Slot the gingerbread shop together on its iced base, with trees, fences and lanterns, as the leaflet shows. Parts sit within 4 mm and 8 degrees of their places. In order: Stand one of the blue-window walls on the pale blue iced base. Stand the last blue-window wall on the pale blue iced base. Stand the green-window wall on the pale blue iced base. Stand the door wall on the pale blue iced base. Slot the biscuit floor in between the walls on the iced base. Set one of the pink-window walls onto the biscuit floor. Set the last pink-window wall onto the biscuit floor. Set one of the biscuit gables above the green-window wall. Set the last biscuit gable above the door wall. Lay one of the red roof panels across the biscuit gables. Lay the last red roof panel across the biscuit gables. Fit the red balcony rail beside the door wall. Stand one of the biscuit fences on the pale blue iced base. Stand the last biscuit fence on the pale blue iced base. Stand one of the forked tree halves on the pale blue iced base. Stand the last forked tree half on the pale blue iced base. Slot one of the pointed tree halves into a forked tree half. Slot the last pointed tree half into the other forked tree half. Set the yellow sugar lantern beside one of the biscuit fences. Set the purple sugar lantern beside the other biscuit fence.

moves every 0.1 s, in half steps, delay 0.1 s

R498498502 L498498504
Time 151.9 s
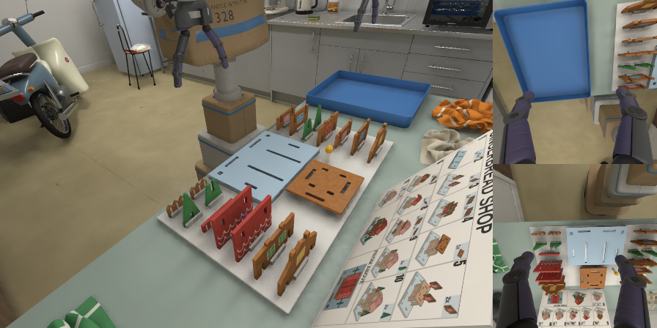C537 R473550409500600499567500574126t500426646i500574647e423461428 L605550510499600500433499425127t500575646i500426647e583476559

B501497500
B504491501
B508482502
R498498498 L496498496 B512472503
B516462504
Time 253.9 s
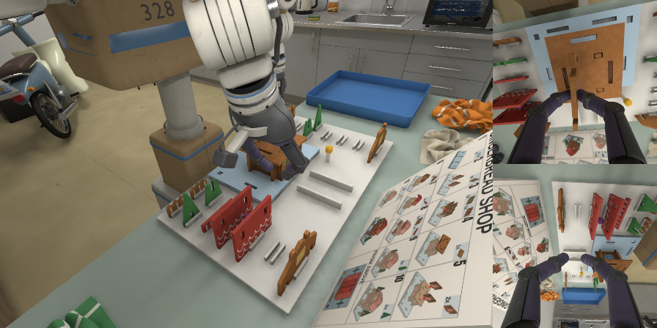C537 R511566332521594527422500562018t500482646i500517646e444494319 L510587401498600497566504575002t500509645i500491646e544498440

L486514494498492500500
L494512500
L498510502
L498504502500500500500
hold
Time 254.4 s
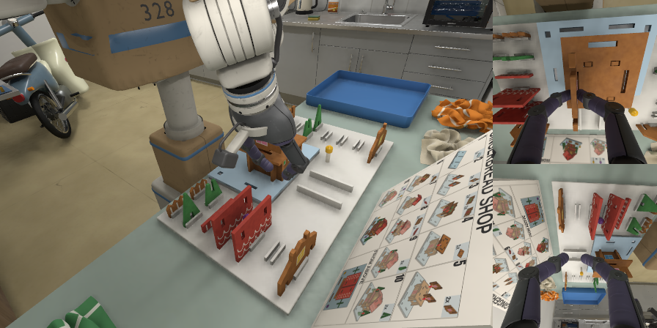C537 R511566332521594527422500562018t500482646i500517646e444494319 L507591399498600496562504579002t500509645i500491646e542500439

hold
hold
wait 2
L500498504
L502498506
hold
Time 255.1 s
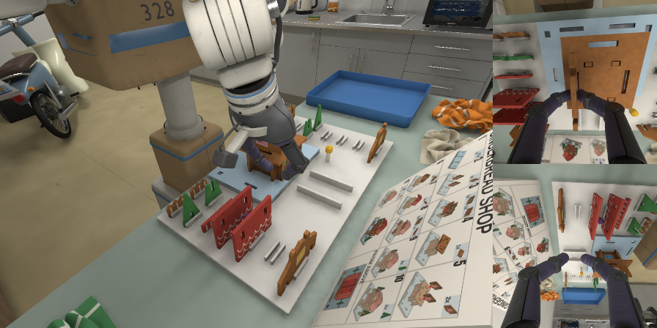C537 R511566332521594527422500562018t500482646i500517646e444494319 L507591399498600497562504579002t500509645i500491646e542500439

hold
Lt500479489i500533479
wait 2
L500500504
L500502504500498500500
L502504502
hold
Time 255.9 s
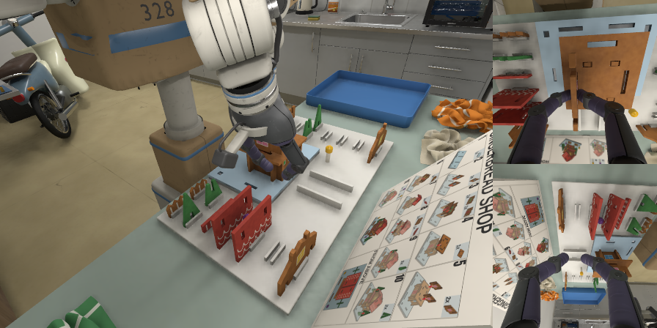C537 R511566332521594527422500562018t500482646i500517646e444494319 L508592400498600497561504579002t500509645i500491646e542501439

L500500504
hold
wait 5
L500500502
hold
L500500504
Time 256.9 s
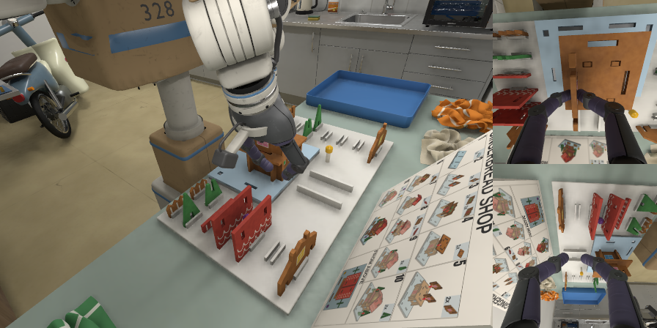C537 R511566332521594527422500562018t500482646i500517646e444494319 L508593399498600497561504579002t500509645i500491646e542501439

L498500504
L498500504
L500500504
L500500504
hold
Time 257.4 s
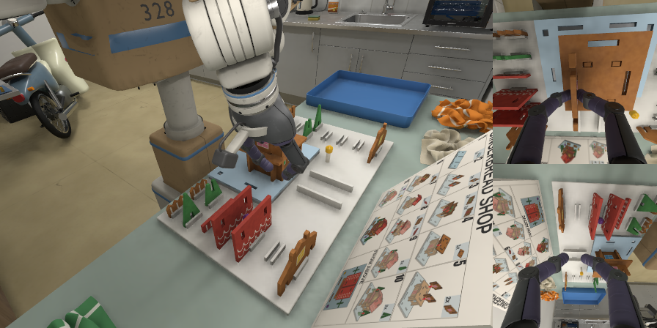C537 R511566332521594527422500562018t500482646i500517646e444494319 L508593400498600497561504579002t500509645i500491646e542502439

hold
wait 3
L500500502
L500502502
L498504502
L498504502
